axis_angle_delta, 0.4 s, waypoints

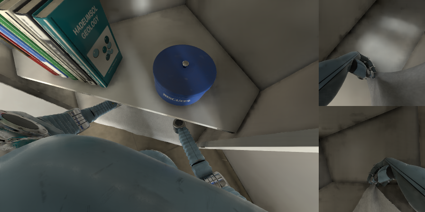R 641 -38 323, 62 50 -60, 74 -63 24, 0, tips 15 88 123, 24 93 126, 7 102 128, -11 92 122, -28 96 107. L 608 505 310, 41 57 -71, -73 -25 -63, 0, tips 16 -87 123, 25 -100 127, 6 -101 127, -11 -99 123, -27 -101 106. Camera 265 21 954, 34 13 -93, 37 -93 0

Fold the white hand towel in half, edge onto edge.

right position: -0.3 0.1 7.3; rotation: 0.22 -0.60 -0.77 9.7; thumb: 0.3 1.4 -0.8; index: -0.1 -1.0 -0.4; middle: -0.1 -1.0 -0.4; ring: 0.0 0.0 0.0; little: 0.0 0.0 0.0
left position: 0.3 0.2 8.4; rotation: 0.83 -0.45 0.32 12.0; thumb: 0.2 -1.1 -0.6; index: -0.2 1.0 -0.4; middle: 0.0 0.5 -0.2; ring: 0.0 0.0 0.0; little: 0.0 -0.1 0.0
